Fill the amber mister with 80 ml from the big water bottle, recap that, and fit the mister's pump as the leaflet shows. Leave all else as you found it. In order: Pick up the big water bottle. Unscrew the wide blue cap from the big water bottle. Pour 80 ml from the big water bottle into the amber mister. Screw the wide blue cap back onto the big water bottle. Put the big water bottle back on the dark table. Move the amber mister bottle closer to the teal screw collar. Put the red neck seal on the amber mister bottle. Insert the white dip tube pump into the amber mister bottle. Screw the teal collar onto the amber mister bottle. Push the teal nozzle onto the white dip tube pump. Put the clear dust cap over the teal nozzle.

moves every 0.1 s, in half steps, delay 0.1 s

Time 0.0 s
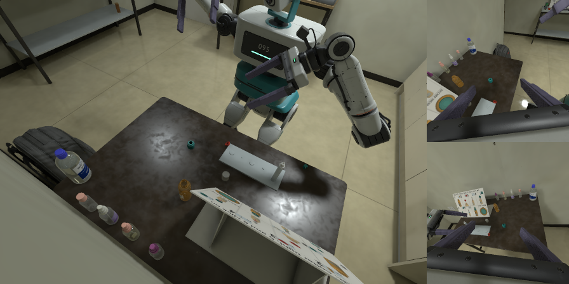C553 R487580432495559420417543537128e468575549 L532606382424565508505493600128e629616351

hold
R500496500 L500496500
R500488500e500488500 L500488500e500488500
R500476500e500474500 L500474500e502474501
R500464500e500462500 L500462500e500462500
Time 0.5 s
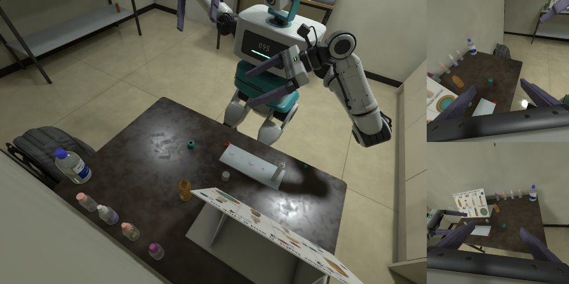C553 R487578432495559420417542537128e468574549 L532604382424565508505493600128e629615351

R500454500e501456498 L500454500e497456500
R500446500e503452500 L500448500e494452498
R500452500e503454500 L500452500e496454499
R500460500e500458500 L500460500e500460500
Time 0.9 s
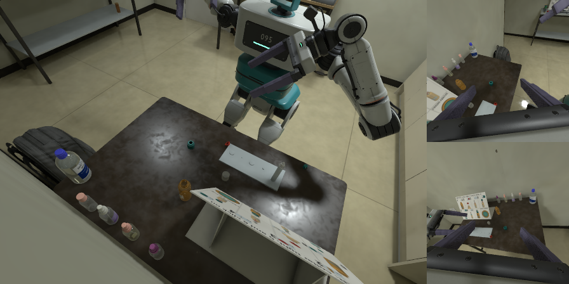C553 R486567432495559420417543537128e468565549 L532594382424565508505493600128e628606350

R500462500e500460500 L500462500e502460501
R500460500e500460500 L500460500e500460500
R500458500e500460500 L500458500e500458500
R500462500e500462500 L500462500e502460501
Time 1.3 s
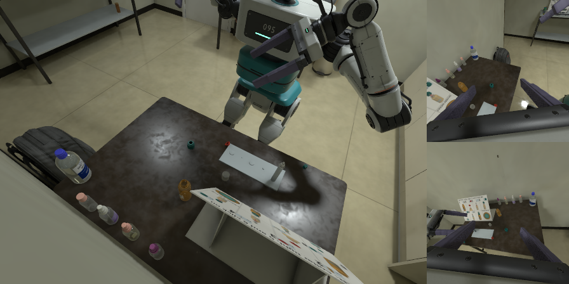C553 R486558432495559420417543537128e468556549 L532585382424565508505493600128e628597350

R500464500e500462500 L500462500e502462501
R500460500e500460500 L500460500e500460500
R500460500e500460500 L500460500e500460500
R500462500e500462500 L500464500e502462501
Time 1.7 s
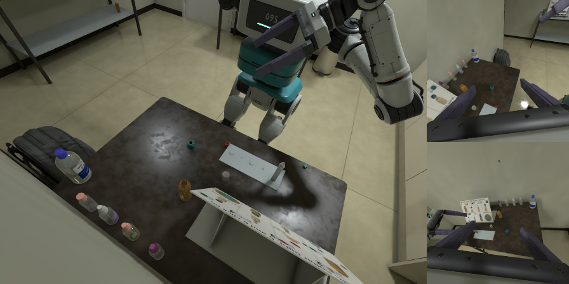C553 R486550432495559420417543537128e469547549 L532576382424565508505493600128e628588350

R500462500e500462500 L500462500e500462500
R500462500e500462500 L500462500e500462500
R500468500e497466500 L500468500e503466502
R500482500e494478501 L500482500e508478503
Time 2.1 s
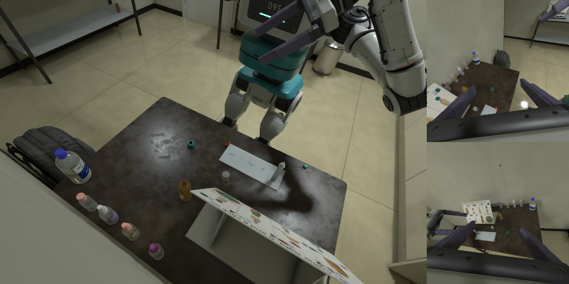C553 R486541432495559420417542537128e469538549 L532568382424565508505493600128e628579350

R500494500
hold
hold
hold
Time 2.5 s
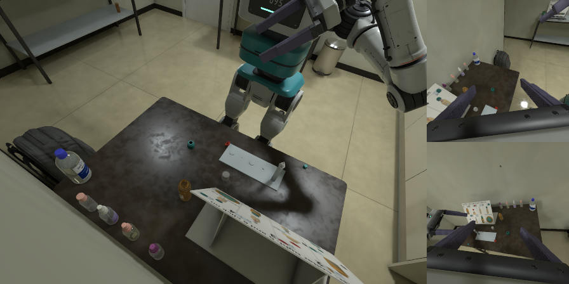C553 R486540432495559420417543537128e468536549 L532567382424565508505493600128e629576351

L500498500
E504504
E524522
E552548
E576570
